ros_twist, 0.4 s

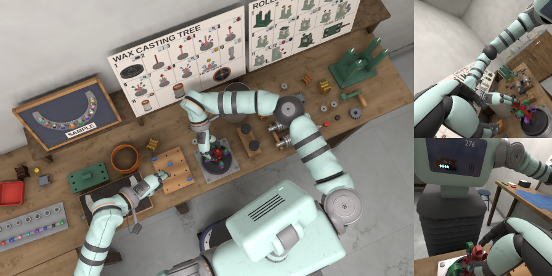R 407 8 134, -32 -42 -85, -75 66 -4, 17, tips 13 19 104, 13 60 106, 5 37 59. L 363 203 252, 14 -49 -86, -33 80 -50, 17, tips 12 -19 104, 13 -60 105, 6 -36 62. Base. Camera 139 158 1337, 26 -11 -96, -40 -92 0

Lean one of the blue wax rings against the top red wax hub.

right_twist: {linear: {x: 0.045, y: 0.009, z: 0.095}, angular: {x: 0.42, y: -0.10, z: -0.03}}
right_gripper: {position: 0.018}
right_thumb: {thumb_x: 0.000, thumb_y: 0.000, thumb_z: 0.000}
right_index: {index_x: 0.000, index_y: 0.000, index_z: 0.000}
right_middle: {middle_x: 0.000, middle_y: 0.000, middle_z: 0.006}
left_twist: {linear: {x: 0.007, y: -0.043, z: -0.107}, angular: {x: 0.19, y: 0.04, z: -0.22}}
left_gripper: {position: 0.016}
left_thumb: {thumb_x: 0.000, thumb_y: 0.000, thumb_z: 0.000}
left_index: {index_x: 0.000, index_y: 0.000, index_z: 0.000}
left_middle: {middle_x: 0.000, middle_y: 0.000, middle_z: 0.000}
cmd_vel: {linear: {x: 0.000, y: 0.000}, angular: {z: 0.000}}
